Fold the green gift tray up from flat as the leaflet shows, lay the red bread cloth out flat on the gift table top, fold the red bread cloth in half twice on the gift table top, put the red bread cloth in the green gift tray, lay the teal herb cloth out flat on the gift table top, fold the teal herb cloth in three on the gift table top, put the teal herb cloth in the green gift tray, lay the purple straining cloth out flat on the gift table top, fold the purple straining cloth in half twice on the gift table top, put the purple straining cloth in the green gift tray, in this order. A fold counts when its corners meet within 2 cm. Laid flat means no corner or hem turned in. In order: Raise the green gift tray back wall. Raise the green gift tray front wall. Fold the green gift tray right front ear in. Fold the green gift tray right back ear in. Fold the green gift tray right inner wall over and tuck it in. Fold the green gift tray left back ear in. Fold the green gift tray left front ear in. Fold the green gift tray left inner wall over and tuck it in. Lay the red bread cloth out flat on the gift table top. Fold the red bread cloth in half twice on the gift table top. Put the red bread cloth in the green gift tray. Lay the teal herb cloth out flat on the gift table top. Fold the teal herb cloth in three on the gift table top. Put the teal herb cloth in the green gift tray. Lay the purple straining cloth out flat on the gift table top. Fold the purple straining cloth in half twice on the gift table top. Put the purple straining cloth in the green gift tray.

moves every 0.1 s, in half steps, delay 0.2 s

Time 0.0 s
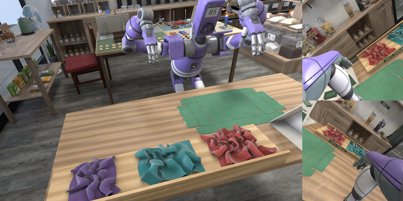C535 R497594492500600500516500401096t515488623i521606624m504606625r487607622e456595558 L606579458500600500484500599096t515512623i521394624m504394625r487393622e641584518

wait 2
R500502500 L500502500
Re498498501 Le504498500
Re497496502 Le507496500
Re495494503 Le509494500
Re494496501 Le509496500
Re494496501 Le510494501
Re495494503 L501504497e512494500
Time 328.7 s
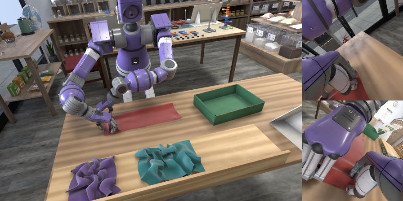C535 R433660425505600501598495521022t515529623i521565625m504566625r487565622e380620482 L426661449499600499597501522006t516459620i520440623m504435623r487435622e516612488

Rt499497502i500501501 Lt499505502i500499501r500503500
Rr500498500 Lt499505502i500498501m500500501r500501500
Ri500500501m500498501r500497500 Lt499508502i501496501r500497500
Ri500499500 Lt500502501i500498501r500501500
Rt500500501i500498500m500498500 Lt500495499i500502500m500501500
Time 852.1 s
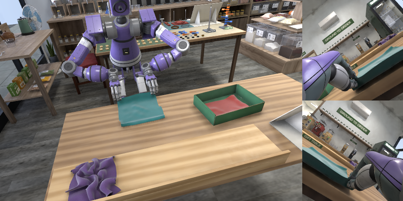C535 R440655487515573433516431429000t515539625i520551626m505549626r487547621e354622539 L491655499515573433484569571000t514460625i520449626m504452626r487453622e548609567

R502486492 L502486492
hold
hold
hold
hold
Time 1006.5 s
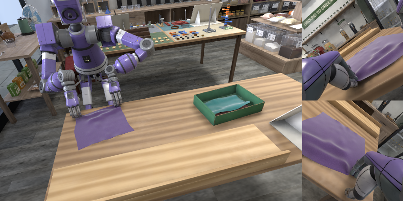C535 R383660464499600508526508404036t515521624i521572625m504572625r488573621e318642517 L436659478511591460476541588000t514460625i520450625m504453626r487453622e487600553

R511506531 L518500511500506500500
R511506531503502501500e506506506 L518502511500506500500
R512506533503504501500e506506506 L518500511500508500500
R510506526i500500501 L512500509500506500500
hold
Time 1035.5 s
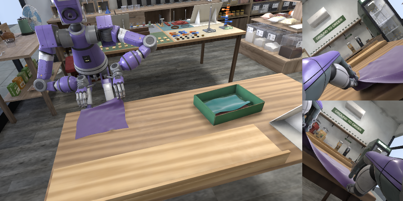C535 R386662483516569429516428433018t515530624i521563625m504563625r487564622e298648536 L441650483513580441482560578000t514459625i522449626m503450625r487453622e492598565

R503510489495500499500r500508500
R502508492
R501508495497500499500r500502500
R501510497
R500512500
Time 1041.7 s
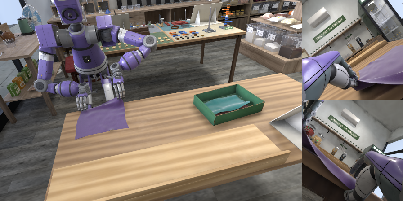C535 R387664475518559422513420442045t515517624i521577625m504577625r487578622e300647533 L441650483513580441482561578000t514459625i522449626m503450625r487453622e492599565

R499492503t500501500i500498500r500498500
R498494504t500504500i500495500m500493500r500495500
R498494504t500503500i500495500m500496500r500495500
R500492504i500495500m500496500
Rt500503500i500496500m500496500r500497500
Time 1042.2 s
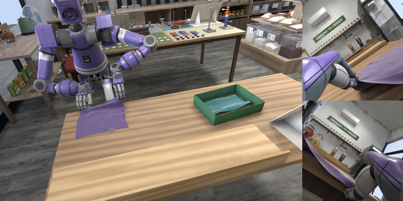C535 R387662476518559421513419442039t515520624i521574625m504575625r487573622e299647534 L441650483513580441482561578000t514459625i522449626m503450625r487453622e492598565

Rt500503500i500497500
R500500500t500499500i500499500m500501500r500498500
Rt500505499i500496499m500499500r500496500
Rt500502500i500499500r500501500
Rt500504500i500498500m500499500r500497500
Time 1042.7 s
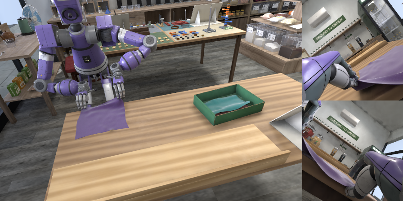C535 R387661477518559421513419442029t515524624i521568625m504569625r487568622e299647534 L441650483513580441482561578000t514459625i522449626m503450625r487453622e492599565

Rt501509498i500495499m500498499r500497500
Rt500499500i500501500m500500501r500501500
Rt500498501m500499501
Rr500504500
hold
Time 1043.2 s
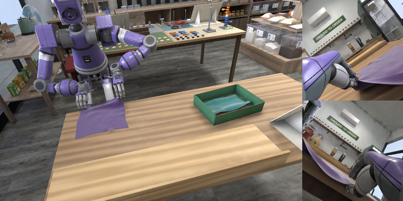C535 R387661477518559421513419442019t516531623i521563625m504568625r487564622e299647534 L441650483513580441482561578000t514459625i522449626m503450625r487453622e492599565

hold
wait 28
R499498503501500502500t500503499m500499499r500495500
Rt500508498i500497499m500497499r500494500
R499498503503500501500t500504500i500496500m500495500r500496500
R499498503t500503500r500496500
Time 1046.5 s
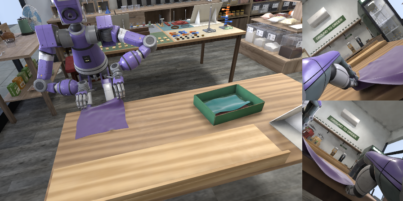C535 R387661477518559421514420442025t515527624i521567625m504567625r487567622e299647534 L441650483513580441482561578000t514459625i522449626m503450625r487453622e492599565

R499496503503500501500t500501501i500497501m500496500
Rt500502500i500496500m500495500r500495500
R499498503t500503500i500495500m500495500
R499498503502500499500t500504500i500495500m500495500r500495500
Ri500495500m500495500r500494500
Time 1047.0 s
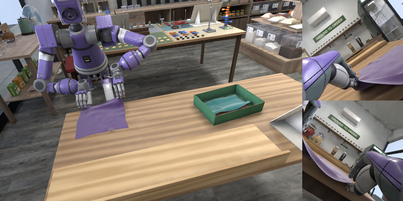C535 R387661477517561423514421441012t515533624i521561625m504560625r487559622e299647534 L441650483513580441482561578000t514459625i522449626m503450625r487453622e492599565

Rt500503500i500495500m500495500r500494500
R500500500501500502500t499504500i500494500m500495500r500494500
Ri500495500m500495500r500494500
Rt500504500i500494499m500495500
Rt500505500i500494499m500495500
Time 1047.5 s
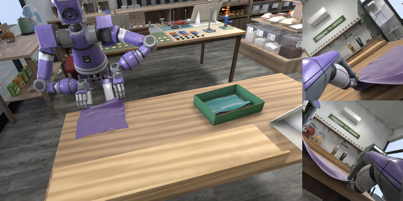C535 R387660478517562423514422440000t515538624i521553626m504552626r487551622e299647534 L441650483513580441482561578000t514459625i522449626m503450625r487453622e492599565

Rt500506500
Ri500496499m500498499
Rt501511497i499493498m500496498
Rt502518493i498490496m500494497
Rt502523491i498487495m501493496
R499498498502500499500
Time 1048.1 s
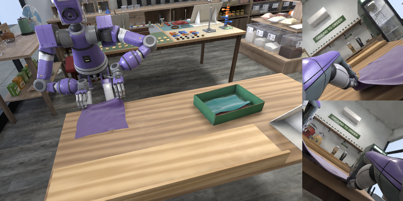C535 R387660478517562423514422440000t515538626i522551626m504549626r487547622e299647534 L441650483513580441482561578000t514459625i522449626m503450625r487453622e492599565

R500490493508500502500
R502482487514500504500
R503480485515500503500
R503478485515500503500
R502472480516500504500e509490472
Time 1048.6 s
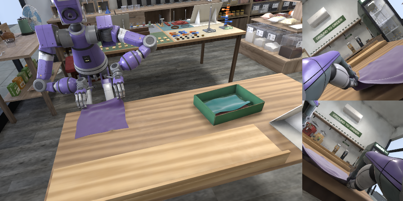C535 R387658477516566427515425436000t515538626i522549625m504548626r487547622e299647533 L441650483513580441482561578000t514459625i522449626m503450625r487453622e492599565

R502468476519500505500e512486465
R503468473518500503500e513486467
R503472477515500503500
R502482487510500501500t502522492
hold
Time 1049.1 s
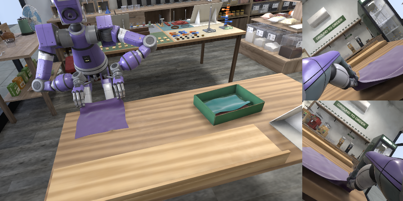C535 R387652471514577438518437425000t515539626i522549625m504548626r487547622e301644526 L441650483513580441482561578000t514459625i522449626m503450625r487453622e492598565

hold
hold
hold
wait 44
R502490487506500503500 L504490486507500500500
R505480472512500505500 L506480471513500502500
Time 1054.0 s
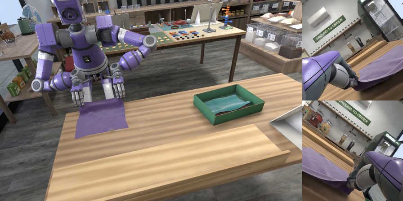C535 R388650470514580442518440422000t515539625i522550625m504548626r487547622e302643524 L441650483513580441482561578000t514459625i522449626m503450625r487453622e492598565

R505474465515500503500 L507474464516500504500
R506474467515500503500 L506474467516500504500
R505476469516500504500 L507474468514500504500
R505476469516500504500 L507474468514500504500
R504480468515500503500e518478467 L506480467515500503500
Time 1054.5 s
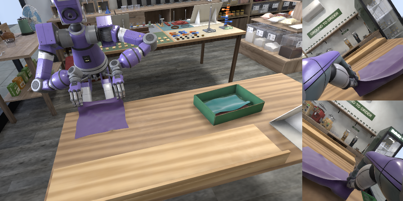C535 R388646464512585449519448417000t515539625i522550625m504548626r487547622e306641518 L442646478512585449481553583000t514458625i522449626m503450625r487453622e492594563

R506484467515500503500e518476467 L507484464516500504500e496472472
R505486465516500504500 L507486464516500504500
R505486465516500504500 L508484466518500503500
R505484465516500504500 L508484466518500503500
R506488467515500503500 L508488466515500503500
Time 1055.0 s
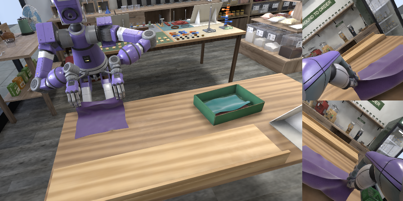C535 R390641455508593464521463410000t515539625i522550626m504548626r487547622e312635509 L444641468508592463479538590000t514458625i522448626m503450625r487453622e491588557

R508496466515500503500 L507496464514500504500
R508508466515500503500 L508506466514500504500
R506512467514500504500 L506512467514500504500
R506512467513500502500 L507512468514500504500
R506512467513500502500 L507512468513500502500
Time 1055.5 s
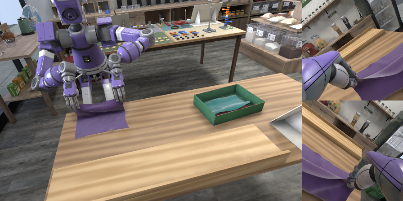C535 R391639447505597478522477405000t515540625i522550626m504548626r487547622e319630503 L446639459505597477478524595000t514458625i522448626m503450625r487453622e488584549

R506514467513500502500 L507512468513500502500e482490469
R507518468514500504500 L507518468514500504500
R505522469514500504500 L508520470514500504500
R506522471513500502500 L507524473513500502500
R506522471513500502500 L506524471513500502500
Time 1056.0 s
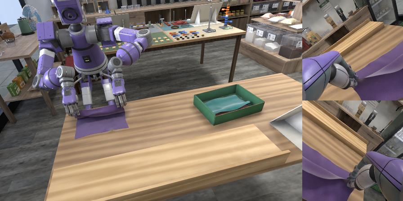C535 R393643438502600491523490403000t515540625i522550626m504548626r487547622e324626500 L448643451502599490478511597000t514458625i522448626m503450625r487453622e484582541

R507522473513500502500 L505524472514500504500
R505524472511500503500 L506524471514500504500
R504522475511500503500 L507522475511500503500
R502518480510500501500 L505520481510500501500
R503516482508500502500 L506518483509500500500
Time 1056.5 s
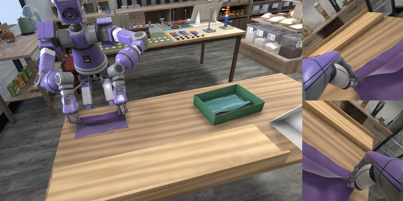C535 R395650431500600503523503403000t515540625i522550626m504548626r487547622e331621497 L449650444499600503478497597000t514458625i522448626m503450625r487453622e477584533

R503518482508500502500 L503518482507500500500
R505518481508500502500 L503518482508500502500
R504516484508500502500 L504518484508500502500
R504510491
R501504497
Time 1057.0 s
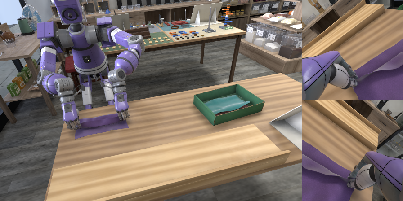C535 R396655426497599512523512403000t515540625i522550626m504548626r487547622e337616495 L450655439497599511478488597000t514458625i522448626m503450625r487453622e471586527

hold
L500500500
hold
hold
hold
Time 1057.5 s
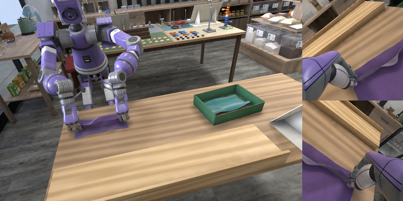C535 R396656425497599514523515404000t515540625i522550626m504548626r487547622e339615495 L451656438497599513478487597000t514458625i522448626m503450625r487453622e469587525

hold
hold
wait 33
R501504495 L502504496503500501500
R501508490503500501500 L504508491
R503508489 L503510489503500501500
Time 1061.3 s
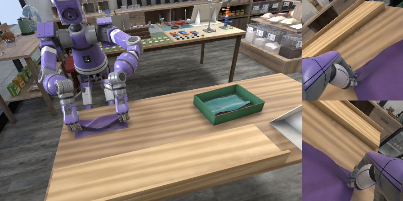C535 R396656425497599514523514404000t515540625i522550626m504548626r487547622e339615495 L451656438497599513478487597000t514458625i522448626m503450625r487453622e469587525

R503508489503500501500 L503510489503500501500
R501510490503502501500 L504508491503500501500
R501508490503500501500 L504508491503500501500
hold
R501502497 L501502497
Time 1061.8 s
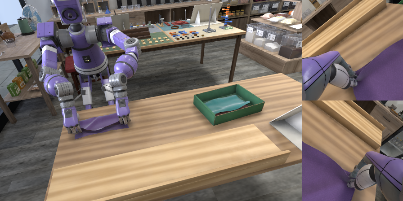C535 R396658423496599516523517404000t515540625i522550626m504548626r487547622e343612494 L452658436496599516478484596000t514458625i522448626m503450625r487453622e466589523

hold
hold
hold
hold
hold
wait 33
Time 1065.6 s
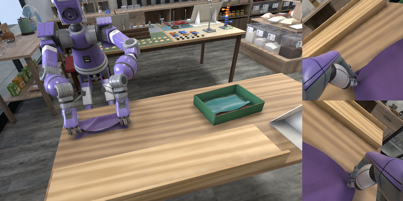C535 R397659422496598517523518404000t515540625i522550626m504548626r487547622e344611494 L452659435496599517478483596000t514458625i522448626m503450625r487453622e465590522

hold
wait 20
R499498503 L499500503
R498498508 L500498507
R497498511 L499498510e509488504
R497498511 L499498510e507488505
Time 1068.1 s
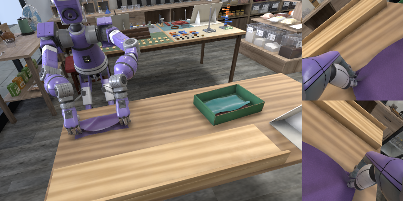C535 R397658422496598517523518404000t515540625i522550626m504548626r487547622e344611494 L452659435496599517478483596000t514458625i522448626m503450625r487453622e465590522

R499498510 L499496510e508494507
R498498508 L499498510
hold
hold
R500500500
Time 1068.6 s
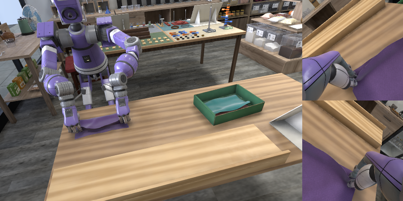C535 R396658425496598517523518404000t515540625i522550626m504548626r487547622e341613495 L451658438496599516478483596000t514458625i522448626m503450625r487453622e467588524

hold
hold
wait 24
R501500495497500499500 L500500496497500499500
R503500489495500499500t501518493i498489496m500495497 L501498490495500499500t502484494i498511496m501505498r500499500
R502498487492500498500t500508497i499498499m500502499r500506500 L504498486492500498500t502495497i498503498m501498499r500494500
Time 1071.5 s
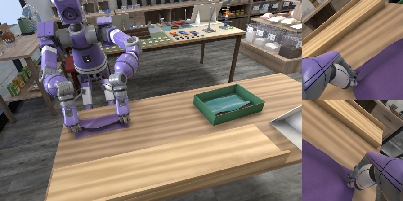C535 R396658425496598517523517404000t515540625i522550626m504548626r487547622e341613495 L451658438496599516478483596000t514458625i522448626m503450625r487453622e467588524

R502498487492500498500t500504498i499500499m500503499r500505500 L504498486492500498500t501499499i498501499m501499500r500495500
R502500487492502498500t500497499i499509501m500509500r500510500 L504500486492500498500t501506500i499493500m501492500r500489500
R504500486492502498500t501502499i499505500m500504500r500502500 L504500486492500498500t502501500i500496499m500497500r500497500
R504500486492500498500t501497499i499510498m500508500r500506500 L505498488492500498500t503507500i500488499m500492500r500493500
R505498488492500498500t500499500i500505499m500501500r500501500 L505496488492500498500t501502500i500497499m500499500r500499500
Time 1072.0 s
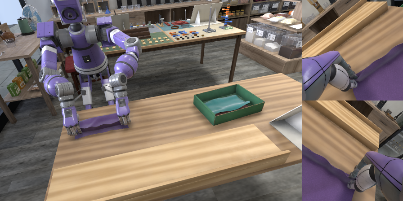C535 R397658421498599510522510403000t514538625i521552626m504554625r487555622e341614495 L452658434498600509478490597000t514461624i521446626m504445625r487445622e467588524

R503490489492500498500t500493500i501511500m500506500r500507500 L504490486492500498500t500506500i500494500m500494500r500493500
R502482487493500500500t500497500i501503500m500502500r500503500 L502482487493500500500t499503500i500499500m500498500r500497500
R501476486493500500500t500493500i500506500m500507500r500508500 L502476487493500500500t500508500i500493500m500492500r500492500
R503474489493500500500t500489500i500508499m500511500r500510500 L503476489492500498500t500512500i500489500m500489500r500489500
R501476497495500499500t500484500i500515500m500515500r500514500 L501476495t500514500i500486500m500486500r501489500
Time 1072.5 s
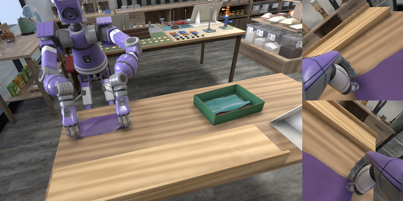C535 R398655417499600503522503403012t515534624i521561626m504560625r487560622e341613495 L453655430499600502478497598014t515467625i521439625m504439625r487439622e467588524

R500472504495500499500m500512500r500511500e481502495 L499472503495500499500r500489500
R498472508495500499500r500507500 L498470508e516480512
R498470513 L496472514496500500500m500498500e518478515
R490464531495500499500 L496464530495500499500
R483462551495500499500 L493462552495500499500
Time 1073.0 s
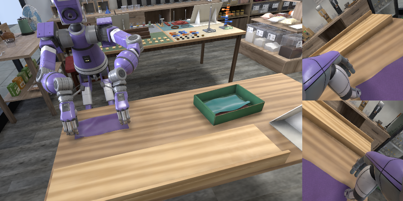C535 R398648417501600497522497403043t515518624i521576625m504576625r487576622e338613494 L453648430500600497478503598043t515482625i521424625m504424625r487423622e470585525

R477460561495500499500 L490458563493500500500
R479460560495500499500 L490458559493500500500
R487476537 L495476535
L497492511
hold
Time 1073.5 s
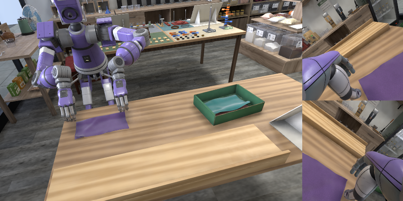C535 R394638429502600492522492403044t515517624i521576625m504576625r487576622e328619496 L451638442502600491478509597044t515482625i521424625m504424625r487423622e480580536

R502500499
hold
hold
hold
hold
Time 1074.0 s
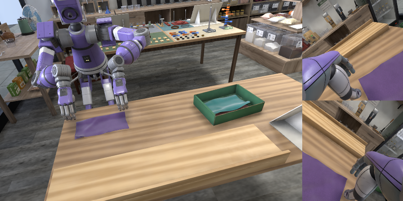C535 R393637431502600492522492403044t515517624i521576625m504576625r487576622e327619496 L451637444501600491478509597044t515482625i521424625m504424625r487423622e481579537

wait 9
R508516526504500502500t500503500i500498500r500499500 L490516522505500501500t500499500i500501500m500501500r500502500
R515532551508500502500t501508500i500496500m500498500r500498500 L477532545510500501500t500498500i500502500m500503500r500503500e509502511
R519538565513500502500t500502500i500499500m500499500 L473538554513500502500t500495499i500501500m500501500e509504511
R517536566514500504500t500506499i500497499m500497499r500497500 L473536554513500502500t501491499i500504500m500502500r500503500e508506509
R518538564514500504500t500499500i500499500m500498500e506522515 L472540555514500504500t501500500i500499500m500500501
R517538557511500503500t500503500i500498500m500499500e500512512 L473540550511500503500t500496500i500503500m500502500
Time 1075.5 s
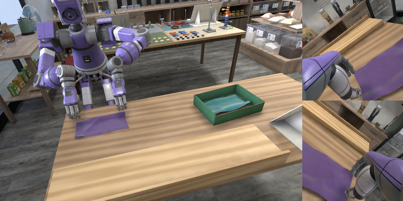C535 R395642438501600496522496403038t515522624i521574625m504575625r487575622e328623498 L448642450501600496478504597041t515481625i521425625m504425625r487425622e482580539

R510530538508500502500t501508499i500495500m500499500e493502504 L482534533510500501500t499503501i500501501
R501528518508500502500t500498500i499500500m500499500e491500500 L493528516507500500500i500502500
R497526506507500500500i500501500e494502501 L497524506505500501500
R499526505 L499524505505500501500t500501500
R499520505503500501500 L499520505
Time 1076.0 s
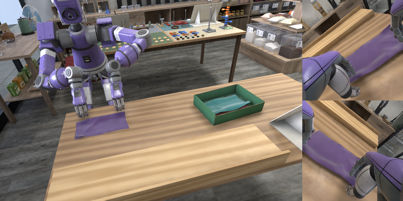C535 R399651452499600506522506403029t516527624i521570625m504573625r487573622e328626500 L442651462499600506478494597035t515477624i521428626m504427625r487427622e483582540

R500514504 L499514503
R500512504 L500512504
R499512505 L499512505
R497510506 L499512505
R499510505 L499510505
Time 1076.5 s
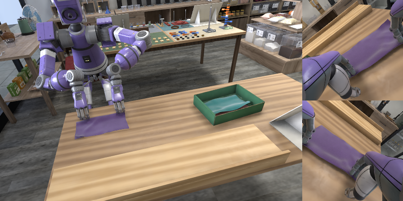C535 R399657454498600509522509403036t515521624i521572625m504572625r487573622e327628502 L441657464498600508478491597035t515479625i521428625m504428625r487427622e483584540

R499510505 L500510507
R499510505 L500510507
R500506504
hold
hold
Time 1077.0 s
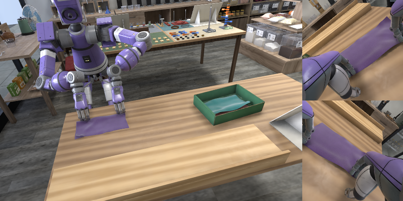C535 R398659455498600509522509403036t515521624i521572625m504572625r487573622e326630503 L441660465498600508478491597036t515479625i521428625m504428625r487427622e483586541

hold
R500494500 L500494500
R498488501 L500488500
R498484501 L498484501
R500482500t500499500i500501500m500501500r500501500 L499482503t500501500i500499500m500499500r500499500
R502468499497500499500 L500468500498500501500
